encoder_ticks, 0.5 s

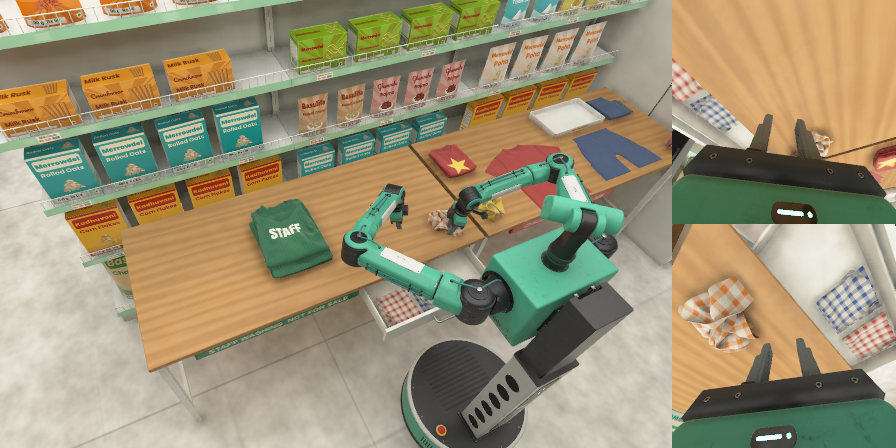R joints 89 30 -103 113 79 -71 27, 512 -55 927, 10 11 -99, -85 53 -3, 36. L joints 87 37 -99 91 99 -67 -74, 623 132 930, -4 -28 -96, 82 -56 13, 34. Torso joints 666. Base. Camera -305 938 2359, 56 -30 -77, -42 -90 4
3064,2390,872,3330,2943,1241,2350,36,3037,2468,918,3085,3178,1284,1201,34,666,0,0,2048

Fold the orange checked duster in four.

3082,2419,872,3275,3000,1260,2050,36,3020,2513,944,3106,3219,1321,1379,37,663,0,0,2048
